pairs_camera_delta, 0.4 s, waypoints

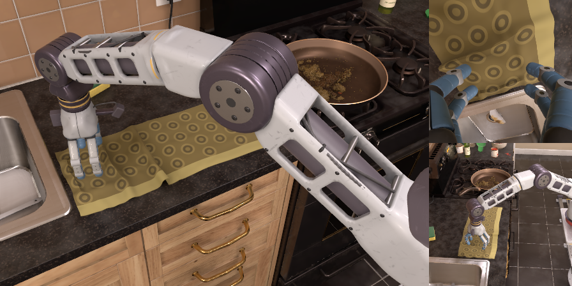R -273 30 976, -1 72 70, 19 68 -70, 79, tips 18 -50 146, 18 45 146, -18 46 146, -18 -45 146. Base. Camera 772, 2 -72 -69

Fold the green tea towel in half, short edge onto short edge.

position x=-9 y=+1 z=-3 rotation rx=-0.4 ry=+13.9 rz=+13.3 grip=-28 thumb thumb_x=+0 thumb_y=+12 thumb_z=+0 index index_x=+0 index_y=-19 index_z=+0 middle middle_x=+0 middle_y=-19 middle_z=+0 ring ring_x=+0 ring_y=+19 ring_z=+0 | base forward=+0 left=-1 turn_left=+0.0
